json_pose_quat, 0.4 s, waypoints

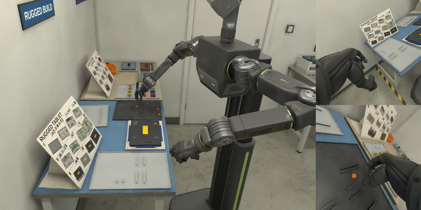R 311 -593 64, 7 -3 -100, 28 -96 5, 26, tips 13 20 105, 20 59 105, 5 58 105, -8 34 56, -18 33 50. L 401 372 307, -13 -28 -95, -91 42 0, 26, tips 13 -13 90, 13 -66 92, 6 -36 62, -8 -34 55, -18 -32 50. Base. Camera 729 1010 875, -30 -84 -46, -95 32 3
{"right": {"position": [0.311, -0.593, 0.064], "rotation": [0.022, 0.989, 0.144, 0.032], "gripper": 0.026, "thumb": [0.013, 0.020, 0.105], "index": [0.020, 0.059, 0.105], "middle": [0.005, 0.058, 0.105], "ring": [-0.008, 0.034, 0.056], "little": [-0.018, 0.033, 0.050]}, "left": {"position": [0.401, 0.372, 0.307], "rotation": [0.133, 0.530, -0.834, 0.084], "gripper": 0.026, "thumb": [0.013, -0.013, 0.090], "index": [0.013, -0.066, 0.092], "middle": [0.006, -0.036, 0.062], "ring": [-0.008, -0.034, 0.055], "little": [-0.018, -0.032, 0.050]}, "base": [0.000, 0.000, 0.000]}

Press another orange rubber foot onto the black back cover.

{"right": {"position": [0.313, -0.601, 0.053], "rotation": [0.022, 0.991, 0.128, 0.030], "index": [0.019, 0.059, 0.105], "ring": [-0.008, 0.034, 0.055], "little": [-0.018, 0.033, 0.049]}, "left": {"position": [0.401, 0.373, 0.307], "rotation": [0.132, 0.530, -0.834, 0.084], "gripper": 0.025, "index": [0.014, -0.065, 0.092], "ring": [-0.008, -0.035, 0.055], "little": [-0.018, -0.033, 0.049]}}
